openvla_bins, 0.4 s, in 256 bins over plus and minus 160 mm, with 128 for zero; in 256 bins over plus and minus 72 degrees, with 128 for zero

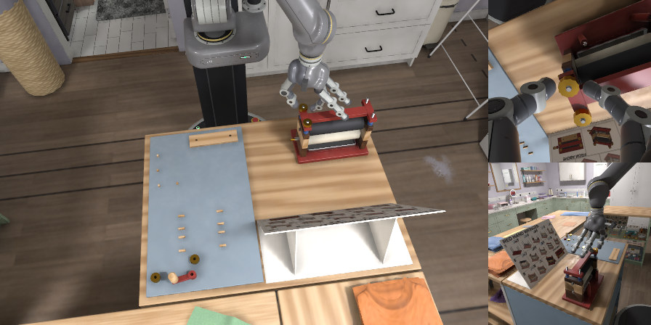R 183 -178 1126, 5 54 84, 96 21 -19, 33, tips 0 -29 176, 30 125 157, 0 27 178, -30 125 157. Base. Camera 1055, -4 -54 -84

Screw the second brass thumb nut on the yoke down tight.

128 128 128 125 85 62 56 128 128 128 128 128 128 128 128 128 128 128 128 128 128 128
